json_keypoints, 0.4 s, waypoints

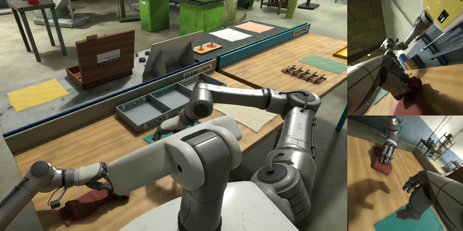R 512 -150 113, 0 0 -100, 61 79 0, 59, tips 12 13 134, 25 88 136, 7 88 135, -12 89 131. L 485 71 47, -13 -65 -75, 15 73 -67, 3, tips 16 -37 136, 26 -56 136, 6 -58 136, -11 -52 131. Base. Camera -124 123 755, 74 -34 -58, -43 -90 -1
{"right": {"points": [512.5, -150.3, 233.0, 487.8, -181.7, 113.1, 536.5, -118.9, 113.0], "thumb": [12.3, 12.7, 134.5], "index": [24.9, 88.3, 135.6], "middle": [6.5, 88.4, 135.5], "ring": [-11.5, 88.9, 131.5]}, "left": {"points": [500.6, 149.7, 136.2, 486.7, 80.0, 38.8, 483.3, 62.8, 54.5], "thumb": [16.2, -37.3, 135.6], "index": [25.6, -56.2, 136.3], "middle": [6.2, -57.8, 136.3], "ring": [-11.3, -52.0, 131.4]}, "base": [0.0, 0.0, 0.000]}

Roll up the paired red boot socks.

{"right": {"points": [512.2, -149.7, 233.1, 487.8, -181.4, 113.3, 536.5, -118.7, 113.0], "thumb": [12.1, 12.6, 134.4], "index": [24.9, 88.5, 135.6], "middle": [6.5, 88.9, 135.5], "ring": [-11.5, 89.1, 131.5]}, "left": {"points": [496.1, 155.4, 124.1, 487.0, 83.1, 28.2, 485.1, 68.4, 41.6], "thumb": [18.2, -54.8, 129.6], "index": [23.6, -46.5, 133.0], "middle": [5.8, -52.4, 133.7], "ring": [-11.3, -52.9, 131.7]}, "base": [0.0, 0.5, 0.000]}
